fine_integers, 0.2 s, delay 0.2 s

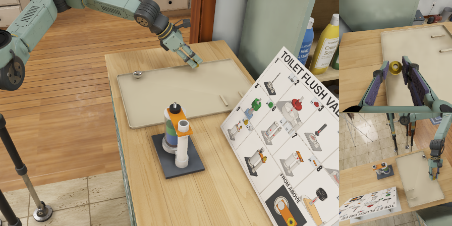R 869 45 917, 67 -12 -73, -17 -98 0, 33. Base. Camera 513 -931 1565, 19 72 -66, 97 -25 1
86889,4489,91713,28534,-2491,11172,3257,0,0,0

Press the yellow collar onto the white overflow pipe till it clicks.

83804,-3224,96182,27910,-3733,10895,2293,10,-6,0
